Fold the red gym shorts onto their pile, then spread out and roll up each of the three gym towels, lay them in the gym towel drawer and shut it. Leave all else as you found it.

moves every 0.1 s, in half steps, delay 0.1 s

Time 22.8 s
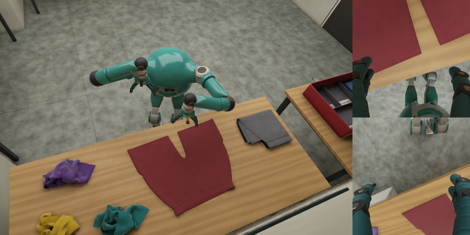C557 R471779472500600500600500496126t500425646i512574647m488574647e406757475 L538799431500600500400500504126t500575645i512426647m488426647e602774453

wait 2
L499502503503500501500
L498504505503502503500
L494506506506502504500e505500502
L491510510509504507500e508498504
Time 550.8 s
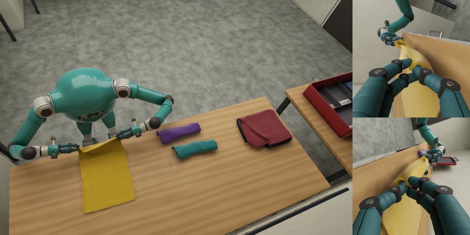C557 R381812388591529530533406493000t500487645i512503646m488498646e278843400 L439812408409529470522594526000t500510645i512494648m488508643e512823492

Le517430517
Le513430512
Le510432511
Le506450504
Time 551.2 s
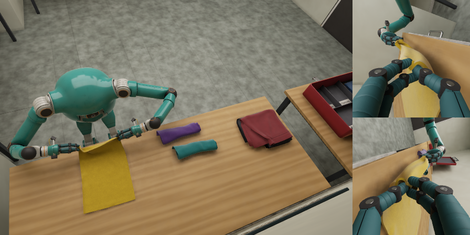C557 R381812388591529530533406493000t500487645i512503646m488498646e278843400 L439812408409529470522594526000t500510645i512495648m488508643e516807495

hold
hold
hold
hold
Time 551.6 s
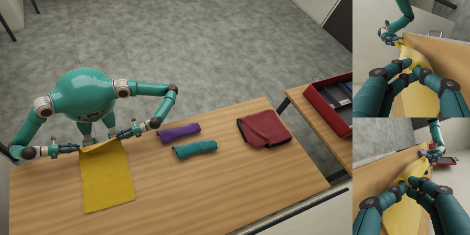C557 R381812388591529530533406493000t500487645i512503646m488498646e278843400 L439812408409529470522594526000t500510645i512495648m488508643e516801496

Re492490501
Re468464501
Re449440499
Re446428498
Re453426498
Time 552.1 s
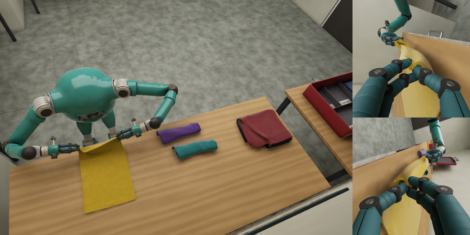C557 R381812388591529530533406493000t500487645i512503646m488498646e272836399 L439812408409529470522594526000t500510645i512495648m488508643e516801496

Re459424498
Re465422498
Re468424501
Re477426500
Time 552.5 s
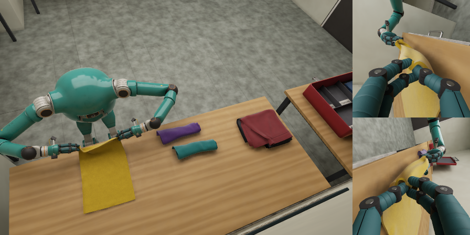C557 R381812388591529530533406493000t500487645i512503646m488498646e262819399 L439812408409529470522594526000t500510645i512495648m488508643e516801496

Re483428500
Re485432501
Re492446501
Re499468498
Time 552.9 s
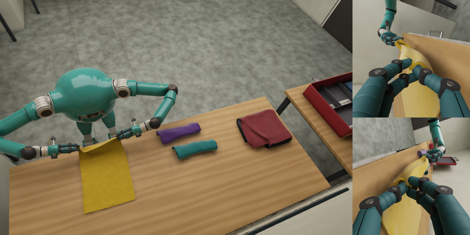C557 R381812388591529530533406493000t500487645i512503646m488498646e258803399 L439812408409529470522594525000t500510645i512495648m488508643e516801496

hold
hold
hold
hold
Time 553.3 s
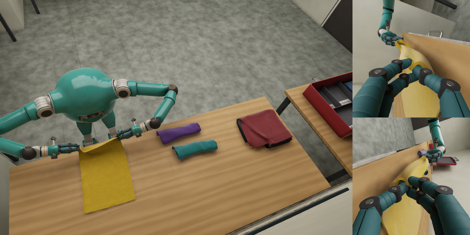C557 R381812388591529530533406493000t500487645i512503646m488498646e258799399 L439812408409529470522594526000t500510645i512495648m488508643e516801496

hold
R499502498512504504500e502506499 L502502499514496503500e499502498
R499504498526508508500e502510499 L501506497527492509500e499506496
R501506497531510510500e502512499 L501506497531490510500e499512498
R501506497532510512500e504512499 L501506497531488510500e499516498
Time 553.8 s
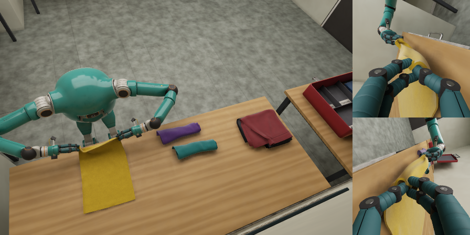C557 R381813388591529530535408483000t500487645i512502646m488498646e258800399 L439812408409529470518592535000t500510645i512495648m488508643e516802495

R501504497532510512500e502510499 L501506497531488510500e500514500
R501506496531510510500e502512499 L501506497532490512500e499512498
R501506496531510510500e502512499 L503506497531490510500e498516501
R501506497531510510500e502512499 L503506497531490510500e497516499
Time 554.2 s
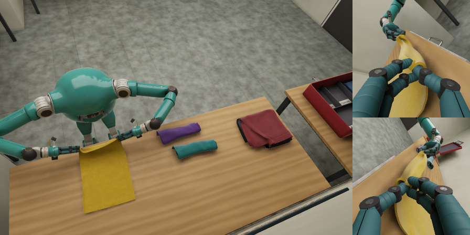C557 R381814387591529530540418459000t500487645i512502646m488498646e259803398 L439814407409529469507582557000t500510645i512495648m488507643e516805495

R501504497529510511500e502510499 L502506499529490511500e497514499
R501504497531510510500e502510499 L502506499531490510500e499512498
R501504497532510512500 L501506497531490510500e499512498
R501506497532510512500e501500497 L501504497531490510500e497514497
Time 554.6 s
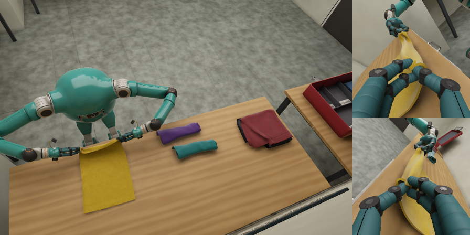C557 R381815386591529530542433438000t500487645i512502646m488498646e259805398 L440815407410530469496566575000t500509645i512495647m488507643e516808495

R501506496531510510500e502510499 L501504497531490510500e497516497
R501506496531510510500 L501506497531490510500
R501504497531510510500e501500497 L501508497529490511500e500500500
R501504497529510511500e502508499 L503506497529490511500e501496502
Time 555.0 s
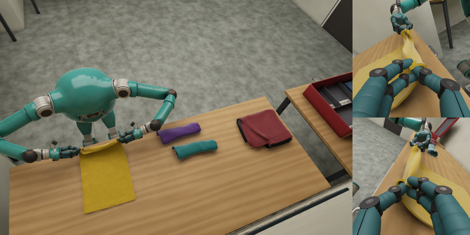C557 R382817386591529530541454421000t500487645i512501646m488499646e260805398 L440816406410530470486546588000t500509645i512496647m488507643e515810494

R501504497531510510500t500511495 L503506497532490512500e500500500
R501504496532510512500e501498497 L503504497534488511500e499504498
R501504496532510512500e503502497 L501504497534488511500
R501504497532510512500 L501504497531490510500
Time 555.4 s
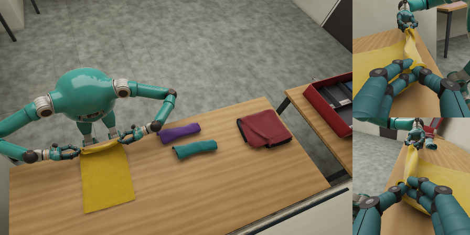C557 R382818385591529530537477410000t500487645i512501646m488499646e260806397 L440817406410530469475522594000t500509644i512496647m488507643e515810494

R501504497532510512500e502500499 L501504496531490510500e502500499
R501504496532510512500 L502504495532490512500
R501504496533510509500e502502499 L503502497532490512500e501500497
R501504496533512509500e500506500 L501502497531488510500e497506499
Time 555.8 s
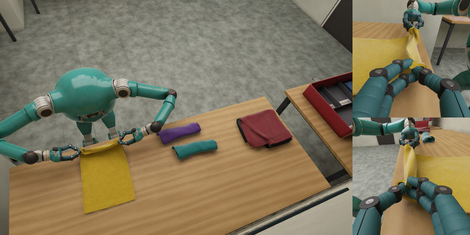C557 R382819384591530531531503405000t500487645i512501645m488499646e260805397 L441818405409529470467497594000t500509644i512496647m488507643e515810493

R501504496532512512500e502508499 L501504497531488510500
R501504497532510512500 L501504497532490512500
R501504497532510512500e503500497 L502504495534490511500e501496497
R501502496532510512500 L502504495534490511500
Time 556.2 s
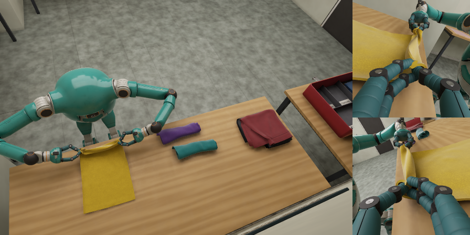C557 R382820384591529530522528407000t500487644i512501645m488499646e261806396 L441819404409529469461472588000t500509644i512496647m488507643e515810493

R501502497531510510500e501500497 L501506497532490512500e497508499
R501504497531510510500e500506500 L501504497531488510500
R501506497534510511500e502508499 L503504497531488510500e499504498
R501504497534510511500 L501504497531490510500e498508494
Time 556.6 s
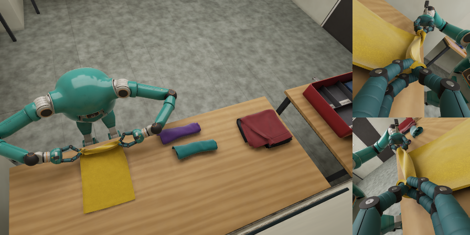C557 R383820383591529530512552415000t500487644i512501645m488499646e261807396 L441820403410530469458448574000t500509644i512496647m488507643e515810492

R503504497532510512500 L501504497534490511500
R501504496529510511500e501496497 L501504497531490510500
R501502497519506506500 L501502497517494507500
L499500498505498502500
